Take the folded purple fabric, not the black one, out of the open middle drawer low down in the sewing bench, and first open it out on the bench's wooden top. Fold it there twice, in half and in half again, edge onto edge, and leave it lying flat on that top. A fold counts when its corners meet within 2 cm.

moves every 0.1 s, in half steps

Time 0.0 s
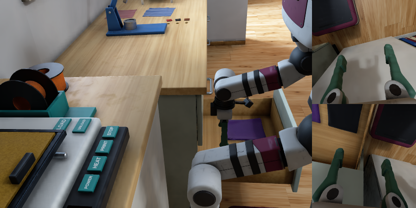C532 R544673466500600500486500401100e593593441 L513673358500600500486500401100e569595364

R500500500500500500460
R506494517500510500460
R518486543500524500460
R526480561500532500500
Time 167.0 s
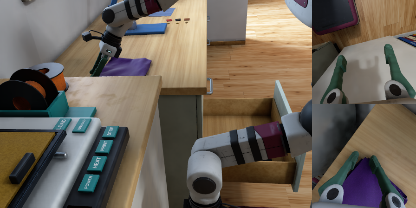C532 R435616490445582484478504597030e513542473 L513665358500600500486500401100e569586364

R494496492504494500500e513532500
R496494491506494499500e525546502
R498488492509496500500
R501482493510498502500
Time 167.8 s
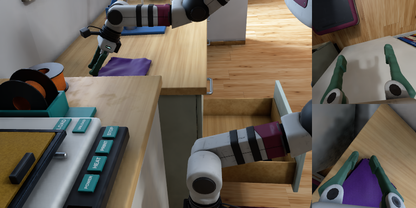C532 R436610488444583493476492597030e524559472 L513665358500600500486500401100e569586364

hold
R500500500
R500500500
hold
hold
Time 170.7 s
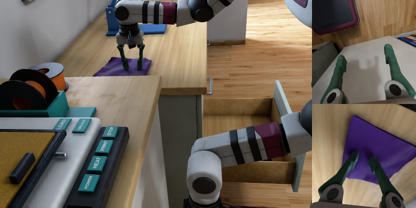C532 R469617500496600500401496513030e529562478 L513665358500600500486500401100e569586364

R500510500
hold
hold
hold
R504502500501500502500
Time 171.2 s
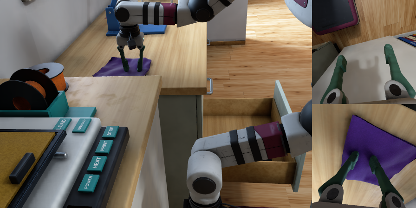C532 R469618500495600500401495512030e529562478 L513665358500600500486500401100e569586364

R511502499
R514502498
R513502499499502498500
hold
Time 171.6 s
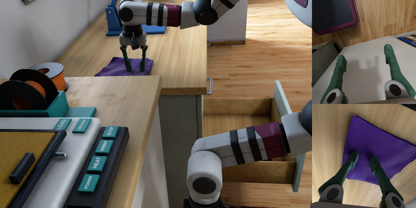C532 R471618499495600500401495513030e531564478 L513665358500600500486500401100e569586364

hold
R502502499
hold
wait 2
R514502498500498504500
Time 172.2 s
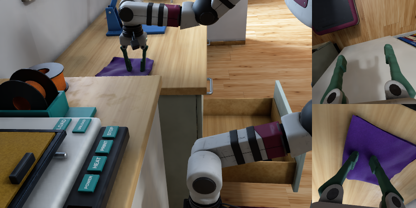C532 R471618499495600500401495513030e532565478 L513665358500600500486500401100e569586364

R530502497501498506500
R538502496501500502500
R538504496499502498500
R533504496498502496500
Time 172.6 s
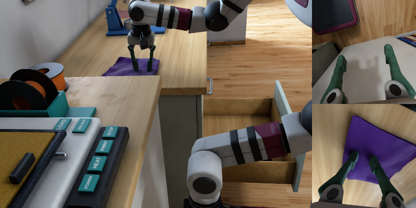C532 R477617498493600501401493512030e540571478 L513665358500600500486500401100e569586364

R531502496499500494500
R528502498
R522502499500500500500
R513502499
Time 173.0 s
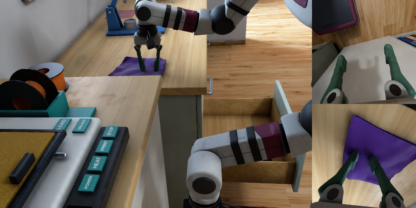C532 R484618498495600500401495512030e544573479 L513665358500600500486500401100e569586364

hold
hold
hold
R521502497500500504500
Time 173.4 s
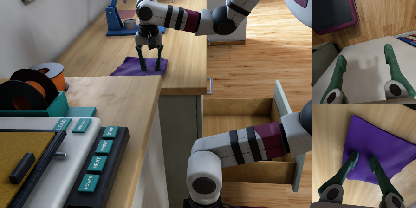C532 R484618498495600500401495512030e545574479 L513665358500600500486500401100e569586364

R540502495500498509500
R550502494499500507500
R550504494
R542504496498502501500
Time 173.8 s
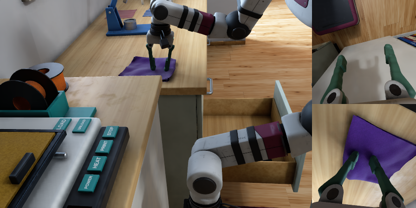C532 R494617496490600501401490512030e556579479 L513665358500600500486500401100e569586364

R533500496497500503500
R516486497499500507500
R497472499502498510500
R467470495
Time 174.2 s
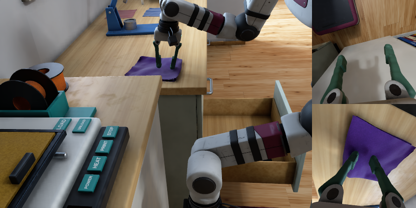C532 R498614496485599501402485512030e562580480 L513665358500600500486500401100e569586364

R439474491501500502500
R419482487499500498500
R409486485497500495500
R411490484498500492500
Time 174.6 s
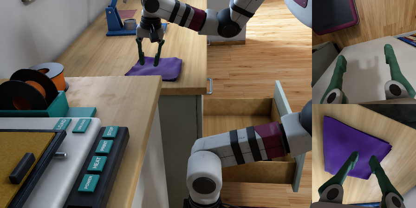C532 R481610493486599500402487512030e545574478 L513665358500600500486500401100e569586364

R419492487501502493500
R434498491502502495500
R455506492501500493500
R476508496
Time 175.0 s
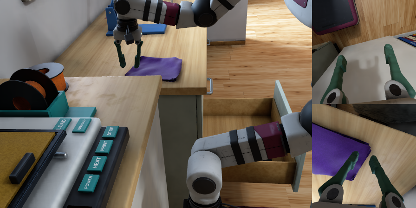C532 R467610491493600500401493512030e529563474 L513665358500600500486500401100e569586364

R491506500501500497500
R498504501
hold
R500500500500500500500
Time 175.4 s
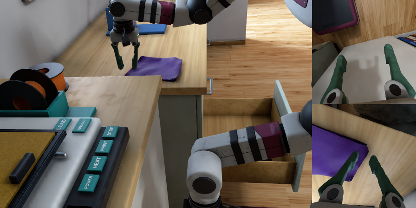C532 R466611491495600500401495512030e527562473 L513665358500600500486500401100e569586364

hold
hold
R492514497501500506494
R487526495501498511500
R492526497
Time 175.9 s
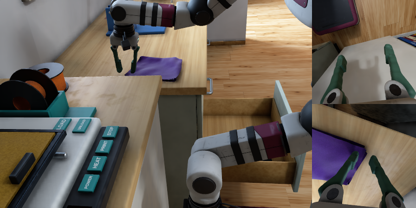C532 R464615491491600500401491512028e527563472 L513665358500600500486500401100e569586364

R496518500500500500500
R496512500501502497500
R497510499
R497506499
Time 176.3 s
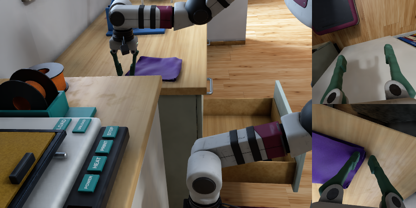C532 R463617491492600501401492513024e526561471 L513665358500600500486500401100e569586364

hold
R500502500
hold
R500502500500500500476
R504502500
R509502500
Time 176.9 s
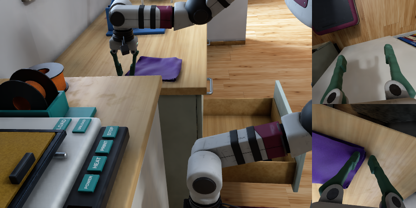C532 R463617491492600501401492512022e526562471 L513665358500600500486500401100e569586364

R513502499
R513502499
hold
R504500498
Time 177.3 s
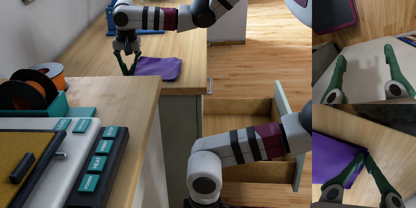C532 R466618490492600501401492512002e529564471 L513665358500600500486500401100e569586364

hold
hold
hold
hold
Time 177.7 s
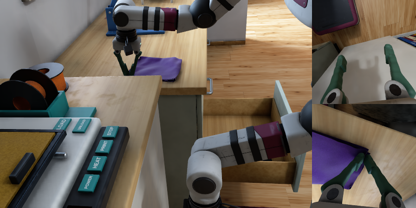C532 R466618490492600501401492512001e529564471 L513665358500600500486500401100e569586364

hold
hold
R505490497
R511480495501498502500
R509484491500498500500
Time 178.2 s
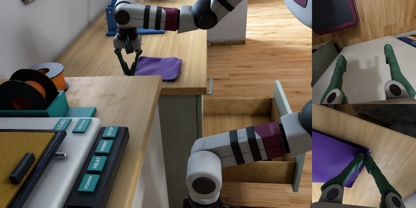C532 R466616490491600501401491512001e530566471 L513665358500600500486500401100e569586364

R505494491498500496500
R499504494
R498512496
R497514499
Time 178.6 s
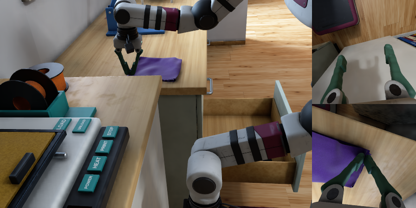C532 R467616488493600500401493512001e530566471 L513665358500600500486500401100e569586364

R497512499501500502500
R497506499
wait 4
R500500500500500500522
hold
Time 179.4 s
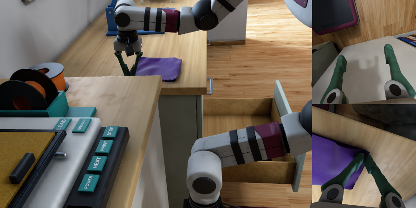C532 R467618488492600501401492512001e530566470 L513665358500600500486500401100e569586364

hold
hold
hold
hold
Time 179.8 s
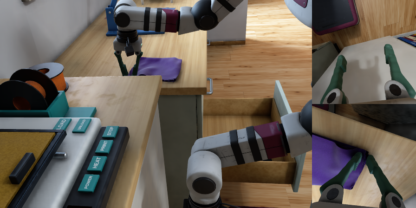C532 R467618488492600501401492512018e530566470 L513665358500600500486500401100e569586364

hold
R503502501
hold
R498500501500500504500
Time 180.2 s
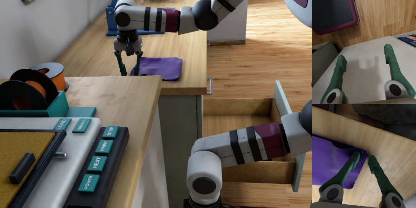C532 R467617488492600501401492512023e530566470 L513665358500600500486500401100e569586364

R494498501498500510500
R496488500500500509500
R500472500501500502500
R510470498500500496500
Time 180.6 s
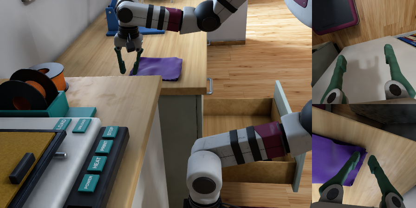C532 R467613488488599501401488512023e532567471 L513665358500600500486500401100e569586364

R521478497500500491500
R522490499500500491500
R513498499
hold
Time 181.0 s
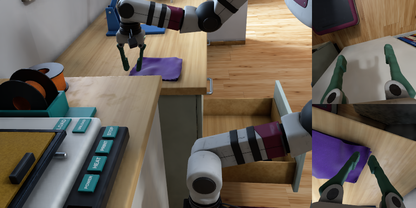C532 R470611488492600501401492512023e532568471 L513665358500600500486500401100e569586364

hold
R500500500500500500476
R500498500
hold
hold
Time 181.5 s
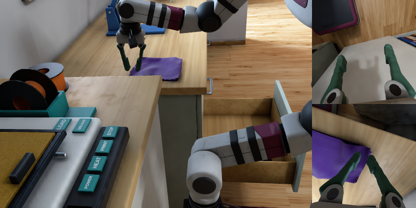C532 R470611488492600501401492512018e532568471 L513665358500600500486500401100e569586364

hold
hold
hold
R502504499501500506500
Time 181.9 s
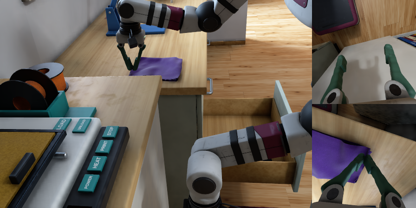C532 R470611488492600501401492512000e532568471 L513665358500600500486500401100e569586364

R505508496501500513500
R508510494502500514500
R508512494501500511500
R505516496501500506500
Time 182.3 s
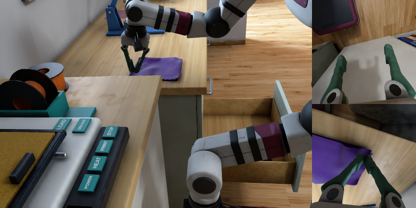C532 R471613487483599502402483512000e538572470 L513665358500600500486500401100e569586364

R502520499500500504500
R500520500500500504500
R500518500
R502510499
